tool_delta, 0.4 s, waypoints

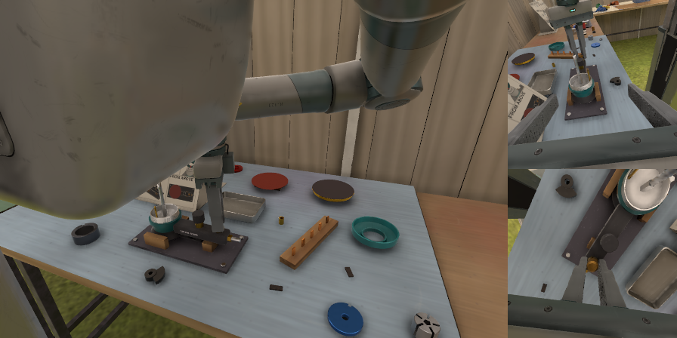R -86 351 485, 2 100 -1, -4 1 100, 20. L -349 302 554, 84 41 -35, -39 0 -92, 128. Base. Camera 431, -1 42 91, 100 2 0

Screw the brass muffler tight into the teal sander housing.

R500500500501501590496 L500500500 B500500500
